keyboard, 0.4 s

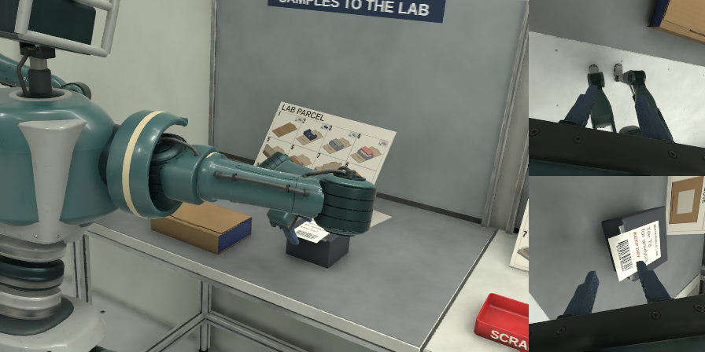R 113 556 1189, 32 82 47, 45 -57 68, 55. L -388 516 1321, 20 97 -14, 81 -25 -53, 55. Base. Camera 665, 2 34 94, 100 -6 0

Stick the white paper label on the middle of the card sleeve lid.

R> d14 f18 w22
